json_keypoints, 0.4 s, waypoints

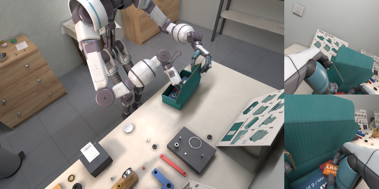R 609 -18 38, 37 27 -89, 66 -75 5, 20, tips 25 30 133, 27 85 135, 9 56 79. L 638 97 143, 13 -86 -50, -98 -6 -17, 40, tips 21 -28 153, 30 -88 154, 6 -88 154. Base. Camera 946 -709 907, -47 44 -77, 76 64 -10
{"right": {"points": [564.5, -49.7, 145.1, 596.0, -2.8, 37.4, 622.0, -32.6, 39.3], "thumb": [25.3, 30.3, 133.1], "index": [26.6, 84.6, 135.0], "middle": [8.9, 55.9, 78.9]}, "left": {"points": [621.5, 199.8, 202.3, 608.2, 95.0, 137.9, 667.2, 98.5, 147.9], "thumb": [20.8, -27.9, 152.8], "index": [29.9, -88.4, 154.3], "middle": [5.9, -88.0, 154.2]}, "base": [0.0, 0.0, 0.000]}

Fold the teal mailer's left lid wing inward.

{"right": {"points": [565.6, -48.5, 136.1, 601.3, -7.3, 28.4, 617.3, -25.7, 29.5], "thumb": [25.2, 38.9, 130.8], "index": [27.6, 73.3, 131.8], "middle": [8.9, 56.0, 79.0]}, "left": {"points": [627.3, 183.8, 202.2, 615.7, 78.6, 138.9, 671.3, 82.0, 148.5], "thumb": [21.8, -26.9, 152.8], "index": [29.9, -87.0, 154.4], "middle": [5.9, -80.0, 154.2]}, "base": [-0.1, -0.1, 0.000]}
